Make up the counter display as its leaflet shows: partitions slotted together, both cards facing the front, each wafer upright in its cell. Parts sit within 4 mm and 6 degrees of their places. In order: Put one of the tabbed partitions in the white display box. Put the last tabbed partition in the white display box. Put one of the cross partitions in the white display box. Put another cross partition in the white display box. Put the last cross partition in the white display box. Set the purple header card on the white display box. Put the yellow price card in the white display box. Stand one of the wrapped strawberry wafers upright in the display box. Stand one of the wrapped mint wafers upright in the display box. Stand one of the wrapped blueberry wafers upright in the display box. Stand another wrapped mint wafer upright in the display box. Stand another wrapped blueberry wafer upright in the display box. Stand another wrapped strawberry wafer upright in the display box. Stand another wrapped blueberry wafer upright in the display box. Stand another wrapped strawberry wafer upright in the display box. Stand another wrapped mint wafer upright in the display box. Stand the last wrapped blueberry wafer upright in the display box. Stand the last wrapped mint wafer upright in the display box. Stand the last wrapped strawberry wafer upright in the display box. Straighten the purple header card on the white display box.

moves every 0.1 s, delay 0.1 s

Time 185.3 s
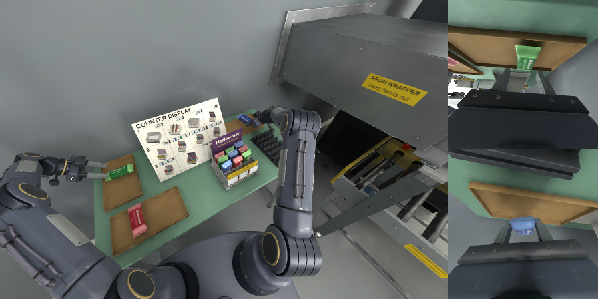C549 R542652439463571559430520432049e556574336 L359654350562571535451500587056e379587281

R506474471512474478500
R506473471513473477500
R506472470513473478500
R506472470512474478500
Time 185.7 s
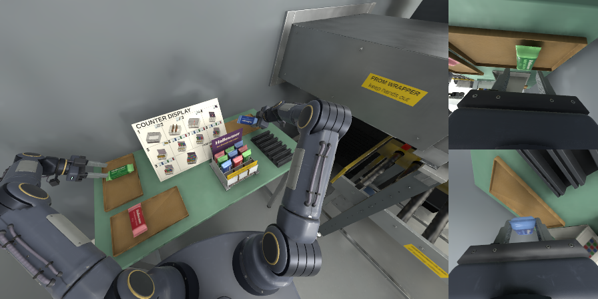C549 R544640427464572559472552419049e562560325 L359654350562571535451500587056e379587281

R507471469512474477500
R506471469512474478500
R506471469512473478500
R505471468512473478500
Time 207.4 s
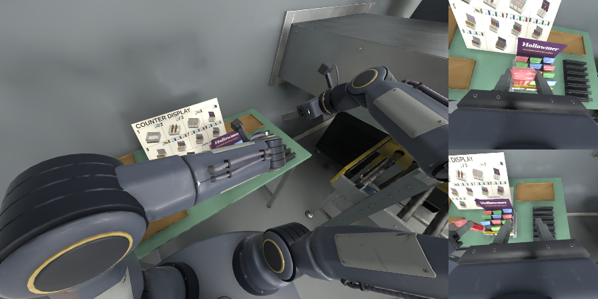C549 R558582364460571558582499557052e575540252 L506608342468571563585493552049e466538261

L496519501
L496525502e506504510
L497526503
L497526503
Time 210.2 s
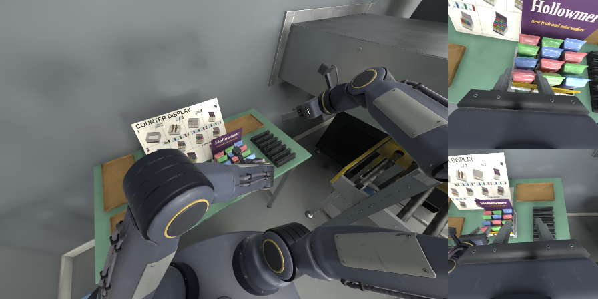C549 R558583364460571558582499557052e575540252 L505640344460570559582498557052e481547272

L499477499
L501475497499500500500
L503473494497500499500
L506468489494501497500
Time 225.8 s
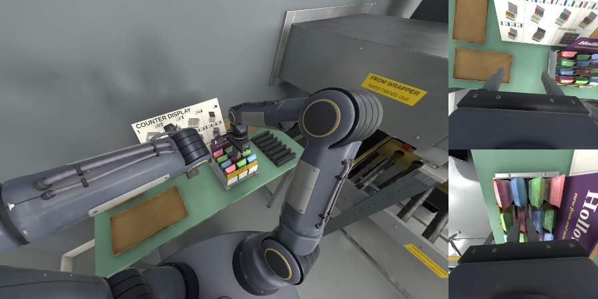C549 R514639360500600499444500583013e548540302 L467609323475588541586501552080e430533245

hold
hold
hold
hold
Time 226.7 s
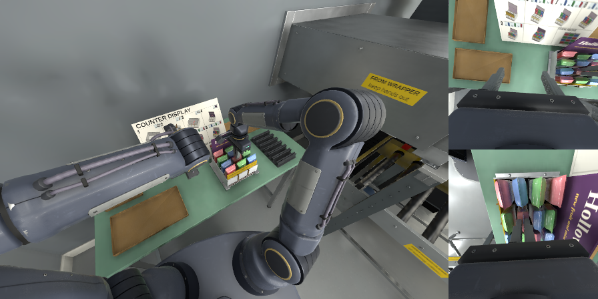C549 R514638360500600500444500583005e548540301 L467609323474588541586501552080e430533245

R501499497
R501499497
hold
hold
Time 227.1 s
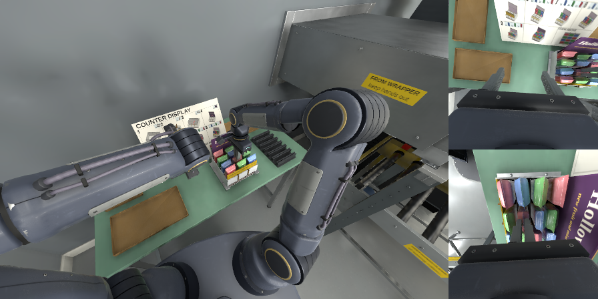C549 R515638359500600500444500583005e549540301 L467609323474588541586501552080e430533245

hold
hold
hold
R500500499500500500508
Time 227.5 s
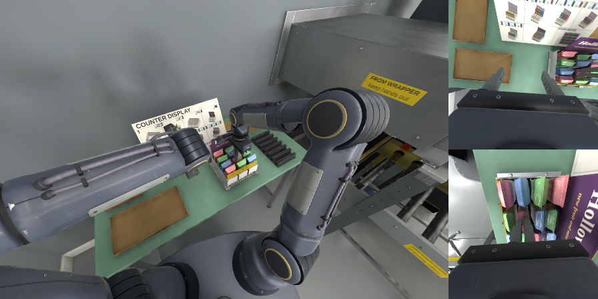C549 R515638359500600500444500583005e549540301 L467609323474588541586501552080e430533245

hold
hold
hold
hold
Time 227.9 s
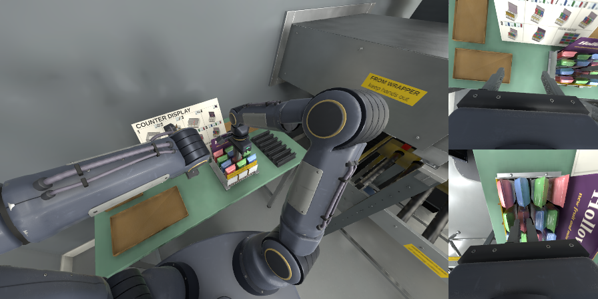C549 R515639359500600500444500583013e549540301 L467609323474588541586501552080e430533245

hold
R500495499
R500488499
R500484499
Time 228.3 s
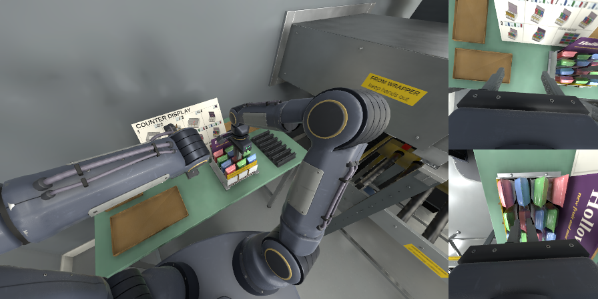C549 R515638359500600500444500583013e549539300 L467609323474588541586501552080e430533245

R500485499
R504489502
R511495507
R518499513
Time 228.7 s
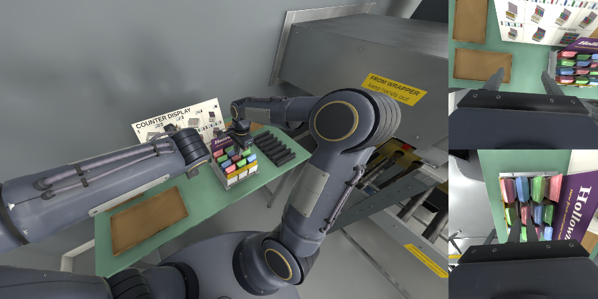C549 R516632360500600500444500583013e551539298 L467609323474588541586501552080e430533245

R522500515
R520500514
R515499510
R510503506
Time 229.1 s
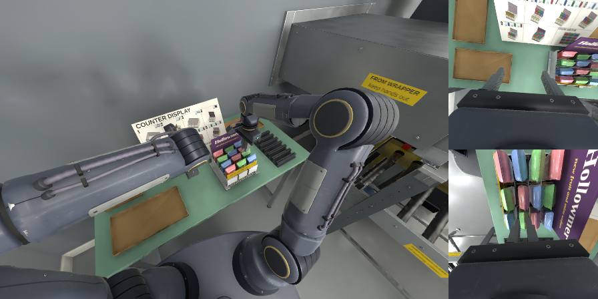C549 R525632366500600500444500583013e552540300 L467609323474588541586501552080e430533245

R504510502
R501514499
R500513498
R500509499
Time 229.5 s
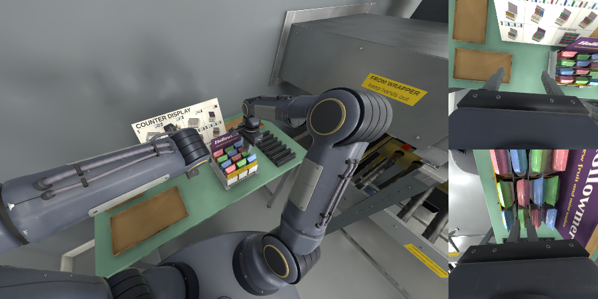C549 R527637367500600500444500583013e552541303 L467609323474588541586501552080e430533245

R500504499
hold
hold
R499499499500500500494
hold
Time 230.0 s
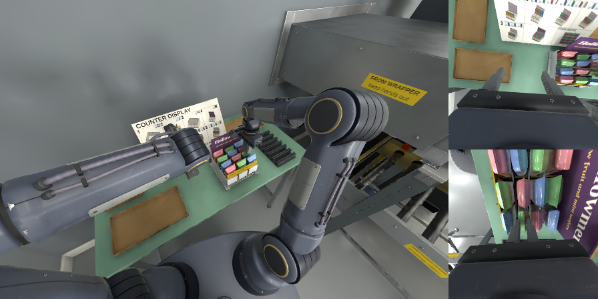C549 R527639367500600500444500583013e552541304 L467609323474588541586501552080e430533245

hold
R500499499
hold
hold
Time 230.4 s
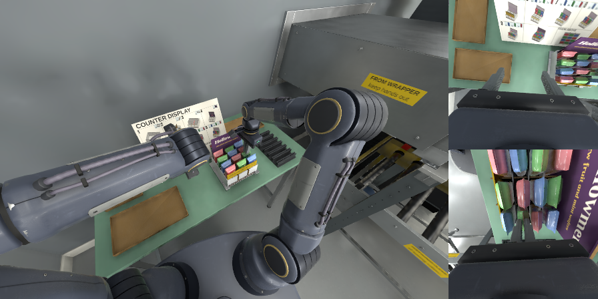C549 R526639367500600500444500583003e552541304 L467609323474588541586501552080e430533245

hold
R501499497
R502499496
R502499496
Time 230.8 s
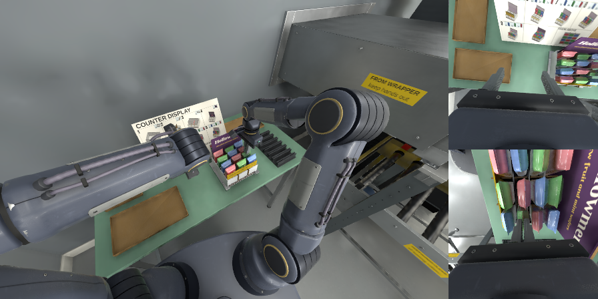C549 R527638367500600500444500583003e552541303 L467609323474588541586501552080e430533245

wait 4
R500499499500500500510
hold
hold
hold
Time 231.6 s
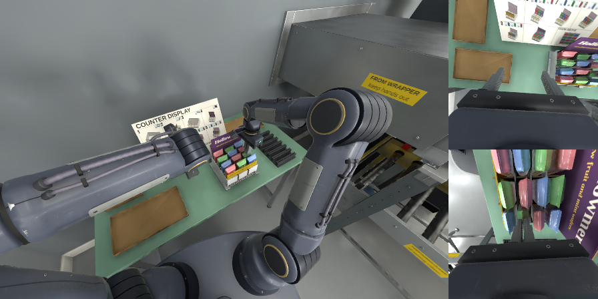C549 R527638366500600500444500583003e552541303 L467609323474588541586501552080e430533245

hold
hold
hold
R500498499
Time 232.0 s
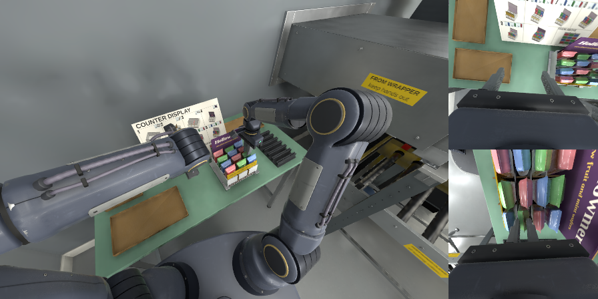C549 R527638366500600500444500583013e552541303 L467609323474588541586501552080e430533245

R500492499
R499481499
R500477497501504501500
R501481495502511503500
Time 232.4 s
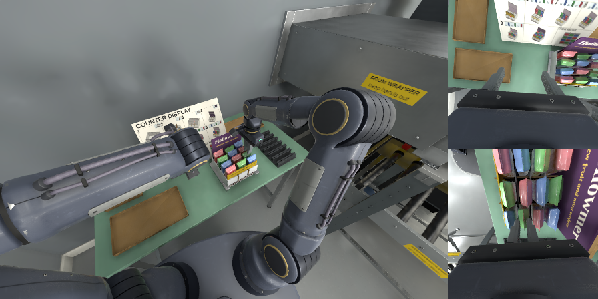C549 R527635366500600500444500583013e553540301 L467609323474588541586501552080e430533245

R502486494503518506500
R503486493503525508500
R503485491503530509500
R504486490503531510500
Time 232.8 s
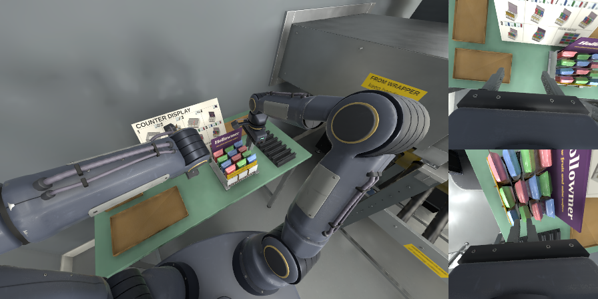C549 R528628365494600504462494592013e558538294 L467609323474588541586501552080e430533245

R504485490503531511500
R504484490502531512500
R505484489502531512500
R506483488501532512500
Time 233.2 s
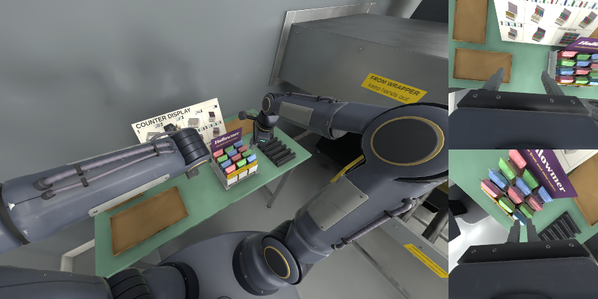C549 R530621360480597516517488598013e565536282 L467609323474588541586501552080e430533245

R507481487501532512500
R509478485502532512500
R510476483502530510540
R511475482502527509540
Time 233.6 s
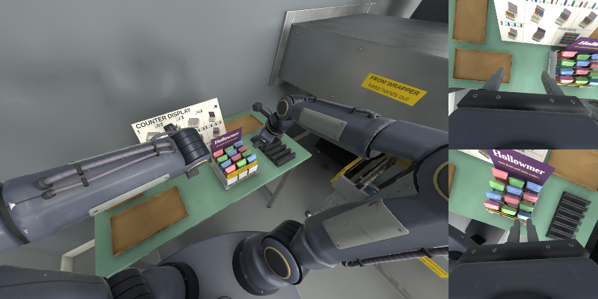C549 R533614356474593527557492582013e573538267 L467609323474588541586501552080e430533245

R509480485502520507540
R507486489501514505540
R503492494500508503540
R501497498500503502531
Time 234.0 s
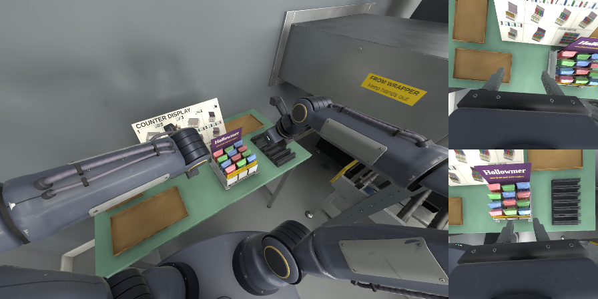C549 R537605350475588540583499555042e580541253 L467609323474588541586501552080e430533246

hold
hold
hold
hold
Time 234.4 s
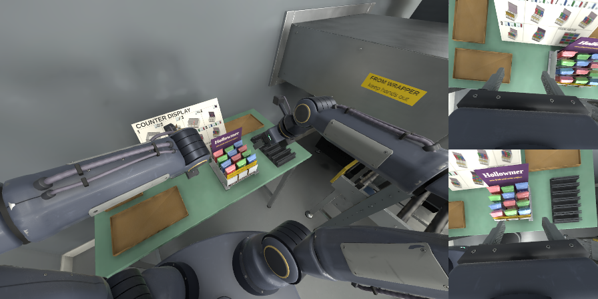C549 R538604349475588541586501551080e580542252 L467609323474588541586501552080e430533246

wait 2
R493501504500494496460
R487502511499486492460
R480503518498479490460
R476504522498474490500
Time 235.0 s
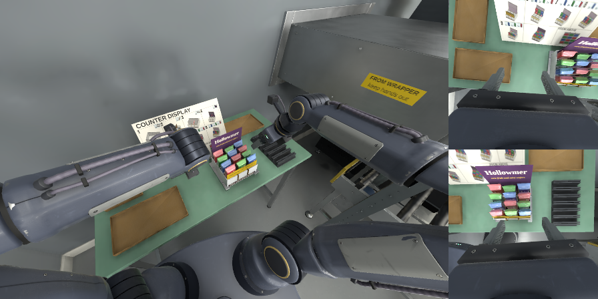C549 R535604351476589538580496560080e578540257 L467609323474588541586501552080e430533246

R475505522498471490460
R476505520498469490460
R477505520498468490500
R479505519498469490500
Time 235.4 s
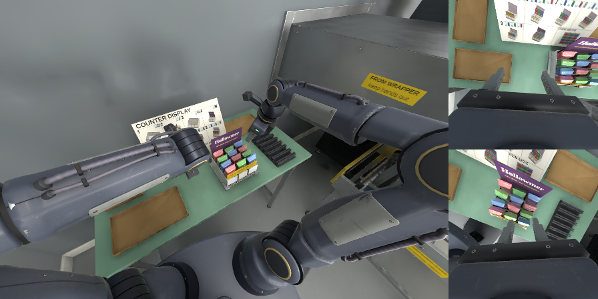C549 R525607361477594524546489588032e568536276 L467609323474588541586501552080e430533245

R480506517498469490500
R480507517498469490500
R480508518498469490500e470508537
R480509518497470490500
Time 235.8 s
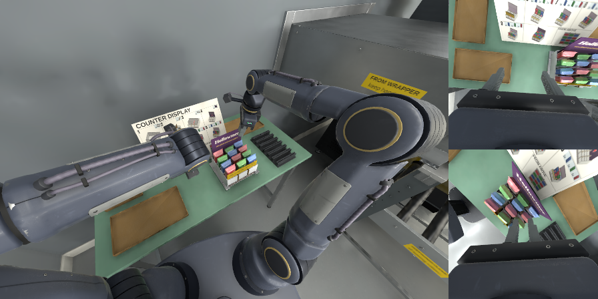C549 R516610370484598510498489599019e556537293 L467609323474588541586501552080e430533245

R482509516497473490500
R485509515498478491500
R489507511498484494500
R493504506499491496500
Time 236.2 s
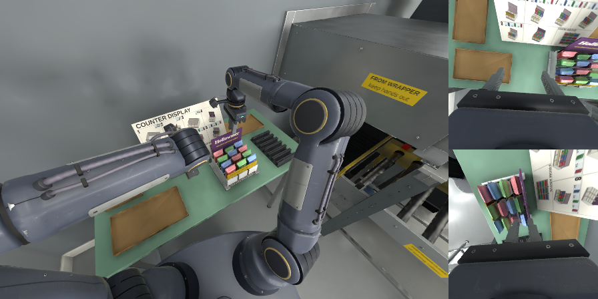C549 R508614377497600501457497590019e544543307 L467609323474588541586501552080e430533245

R497501502500496498500
hold
hold
hold
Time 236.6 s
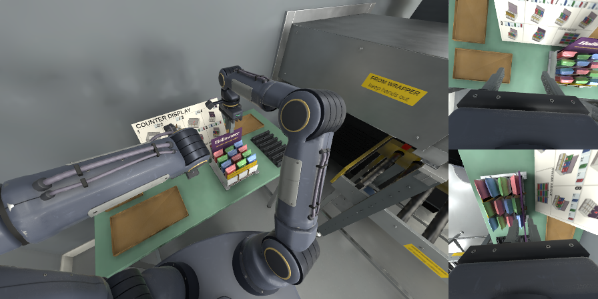C549 R506615379500600500449500586019e541545310 L467609323474588541586501552080e430533245

hold
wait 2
R499506500500499500500
R499513500
R499516500
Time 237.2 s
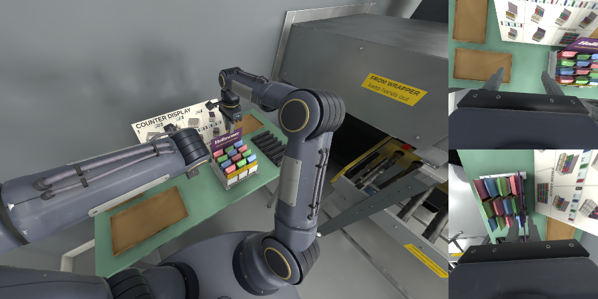C549 R506616380500600500449500586019e541545311 L467609323474588541586501552080e430533245

R500515499
R500513499
R500511499
R500506498
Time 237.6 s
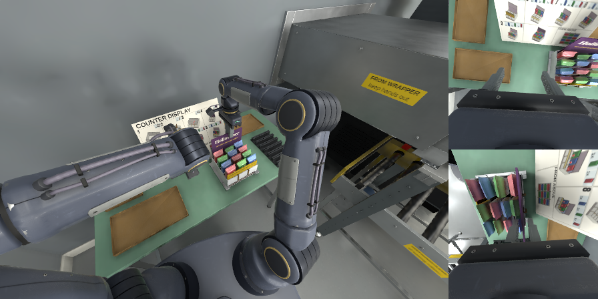C549 R506624380500600499448500586019e541546312 L467609323474588541586501552080e430533245

R500501499
hold
R500499499500500500481
hold
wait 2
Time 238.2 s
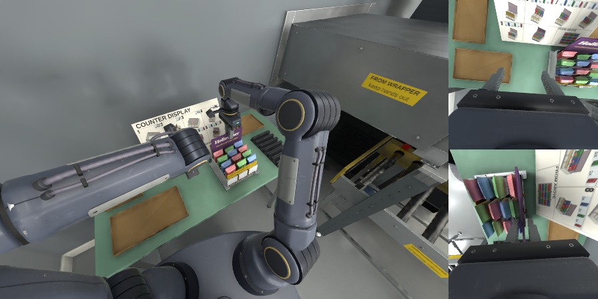C549 R506625380500600500449500586019e541546313 L467609323474588541586501552080e430533245

hold
hold
hold
R500499499
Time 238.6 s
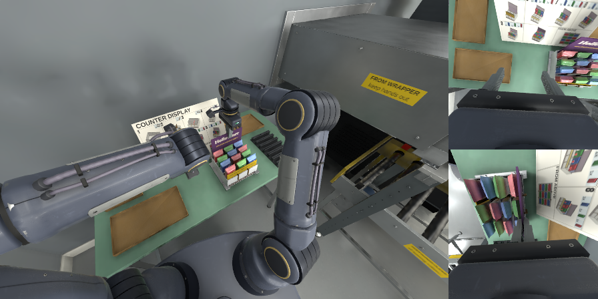C549 R506625380500600499449501586002e541546313 L467609323474588541586501552080e430533245

R501499498
R501499497
R501500497
R501500497
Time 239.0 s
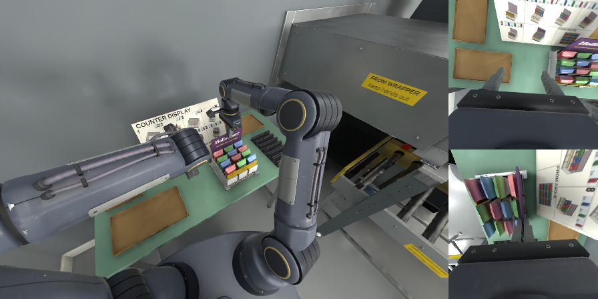C549 R506625379500600500449500586002e541546312 L467609323474588541586501552080e430533245

R501499497
hold
hold
hold
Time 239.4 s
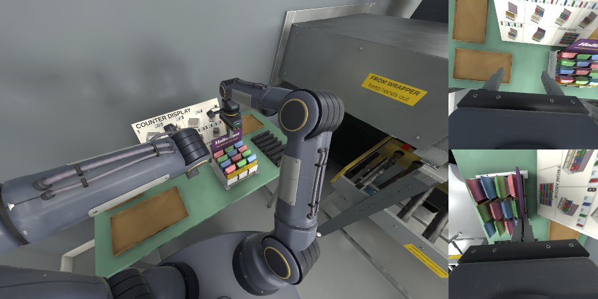C549 R506625379500600500449500586002e542545312 L467609323474588541586501552080e430533245

hold
hold
hold
hold
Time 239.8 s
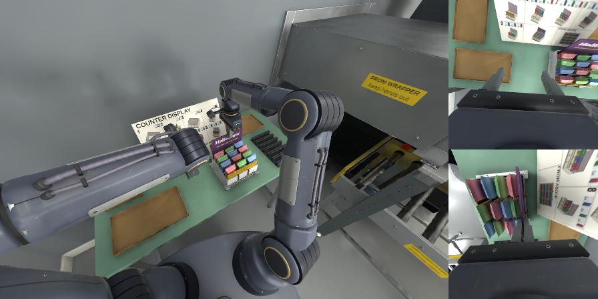C549 R506625379500600500449500586002e542545312 L467609323474588541586501552080e430533245

hold
R500500499501500500512
hold
hold
hold
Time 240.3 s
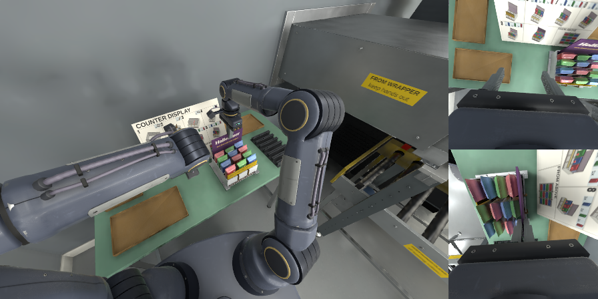C549 R506625379500600500448500586002e542545312 L467609323474588541586501552080e430533245

hold
hold
R500498499
hold
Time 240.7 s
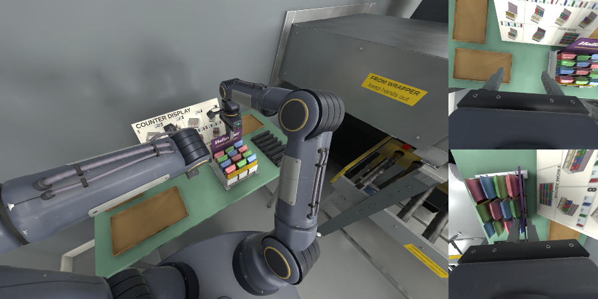C549 R506625379500600500449500586014e542545312 L467609323474588541586501552080e430533245

R500493499
R500485499
R500479498
R500477498
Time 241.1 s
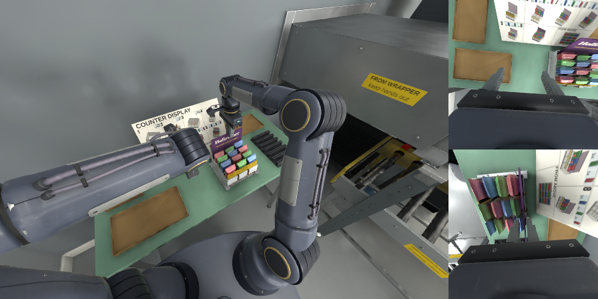C549 R506621379500600500449500586014e542545311 L467609323474588541586501552080e430533245

R502481497500503501500
R506487493501507502500
R511490487503515504500
R516491480504523506500
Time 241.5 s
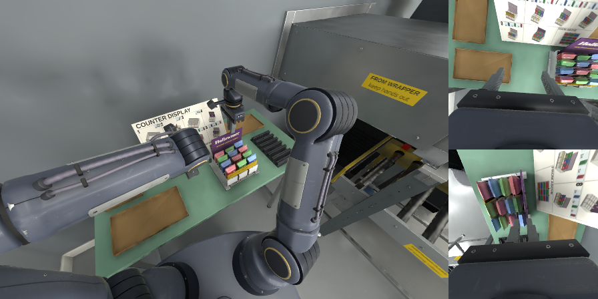C549 R508613377498600502455497590014e544543308 L467609323475588541586501552080e430533245

R519491476504528508500
R520491475504530510500
R520492475504531511500
R519492476503531511500
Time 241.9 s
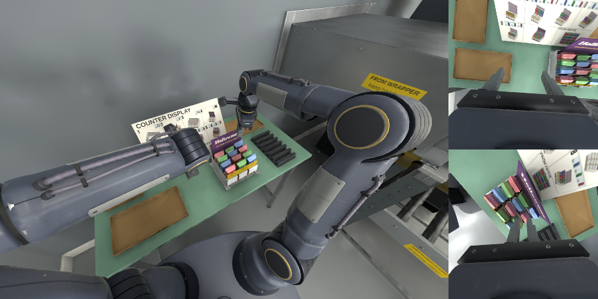C549 R516610367487598512498488599014e555537293 L467609323474588541586501552080e430533245

R518492478502532512500
R517493480501532513500
R515494482501531512500
R514493483502531512500
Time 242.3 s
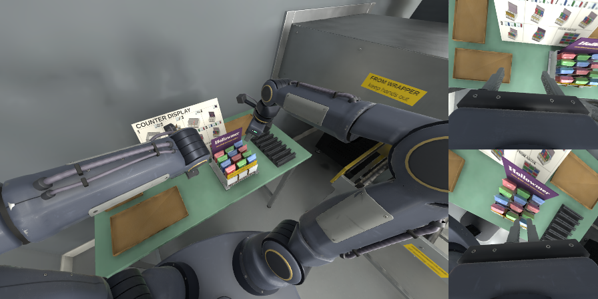C549 R524607358477594524548489587014e568536276 L467609323475588541586501552080e430533245

R516493481503529511540
R519493479503526510540
R517494481502521508540
R512495485501514506540
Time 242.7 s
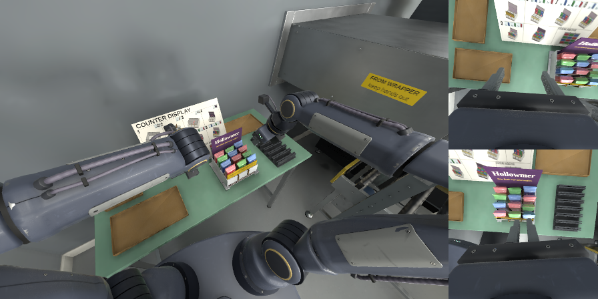C549 R532604350475589538580497559014e578540260 L467609323474588541586501552080e430533246

R507497491501507503540
R503499496500503501540
R500499498500500500540
R499499499500500500527
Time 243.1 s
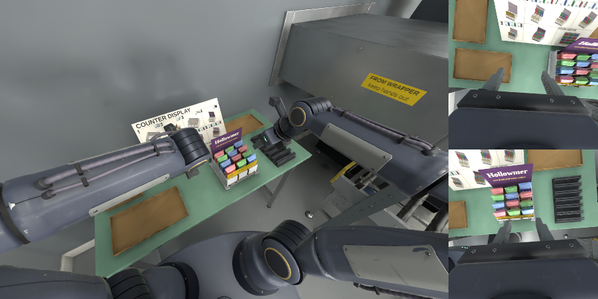C549 R535603347475588541586500551055e582543252 L467609323474588541586501552080e430533246

R499499499500500500500
hold
hold
hold
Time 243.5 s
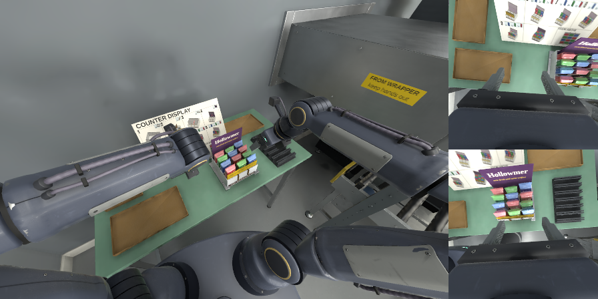C549 R534603347475588541586500551080e582543252 L467609323474588541586501552080e430533246

hold
hold
hold
hold
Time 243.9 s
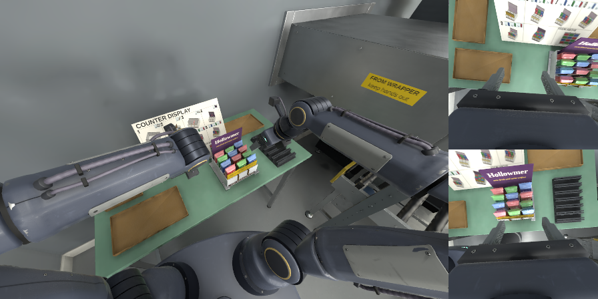C549 R534603347475588541586500551080e582543252 L467609323474588541586501552080e430533246

hold
hold
hold
hold
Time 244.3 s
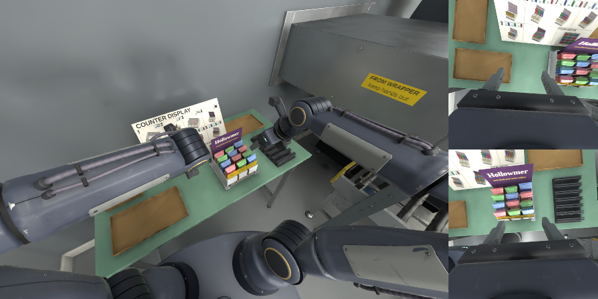C549 R534603347475588541586500551080e582543252 L467609323474588541586501552080e430533246

done
